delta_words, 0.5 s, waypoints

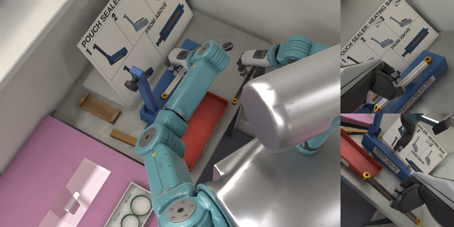R 236 1223 704, 0 100 0, -87 0 49, 9, tips 15 34 124, 20 58 126, 4 58 125. L 26 1193 698, 0 100 -1, 82 0 -57, 9, tips 16 -34 124, 22 -58 125, 5 -58 125. Base. Camera 1294, -1 91 42, 100 1 0

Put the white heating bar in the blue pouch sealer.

R right 0 tipaway 0 close 9t501515495i500489496m500495497 L left 16 down 6 away 13 ccw 4 close 9t501485494i499510496m500507497 B499500500
